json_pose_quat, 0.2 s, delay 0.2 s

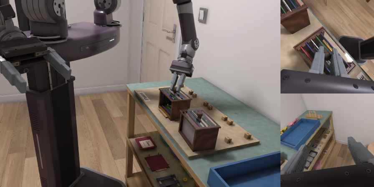R 289 -434 354, 90 -23 -38, -26 -97 -1, 94. L 421 164 137, -5 -61 -79, -100 8 0, 19. Base. Camera 668 -784 543, -37 83 -41, 91 42 4
{"right": {"position": [0.289, -0.434, 0.354], "rotation": [0.067, 0.822, -0.112, 0.554], "gripper": 0.094}, "left": {"position": [0.421, 0.164, 0.137], "rotation": [0.240, 0.642, -0.694, 0.221], "gripper": 0.019}, "base": [0.000, 0.000, 0.000]}

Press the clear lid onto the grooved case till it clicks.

{"right": {"position": [0.288, -0.434, 0.354]}, "left": {"position": [0.421, 0.163, 0.130], "gripper": 0.000}, "base": [0.000, 0.000, -0.001]}
